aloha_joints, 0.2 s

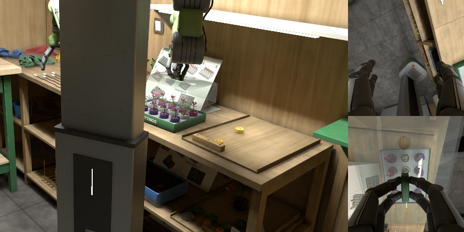R joints -21 -7 72 47 119 148 -19, 494 -39 1058, 0 -1 -100, -94 35 0, 9, tips 19 -14 146, 18 11 146, -18 11 145, -18 -14 146. L joints 46 -30 82 63 113 156 -163, 333 461 1059, 0 0 -100, 64 -77 0, 126, tips 18 74 147, 18 -74 147, -18 -74 147, -18 74 147. Torso joints 844. Base. Camera -1144 -560 1473, 90 29 -33, 33 -94 8
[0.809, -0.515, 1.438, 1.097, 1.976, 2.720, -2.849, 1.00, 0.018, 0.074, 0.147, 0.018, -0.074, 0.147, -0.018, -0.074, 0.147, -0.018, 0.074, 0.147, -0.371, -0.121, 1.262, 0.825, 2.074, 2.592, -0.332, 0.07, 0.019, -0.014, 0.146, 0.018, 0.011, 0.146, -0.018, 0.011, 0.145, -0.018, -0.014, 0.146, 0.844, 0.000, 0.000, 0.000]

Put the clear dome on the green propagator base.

[0.810, -0.515, 1.438, 1.096, 1.976, 2.720, -2.850, 1.00, 0.018, 0.074, 0.147, 0.018, -0.074, 0.147, -0.018, -0.074, 0.147, -0.018, 0.074, 0.147, -0.414, 0.001, 1.170, 0.786, 2.098, 2.573, -0.270, 0.00, 0.019, 0.009, 0.134, 0.018, -0.021, 0.126, -0.018, -0.020, 0.127, -0.018, 0.018, 0.128, 0.844, 0.000, 0.000, 0.000]
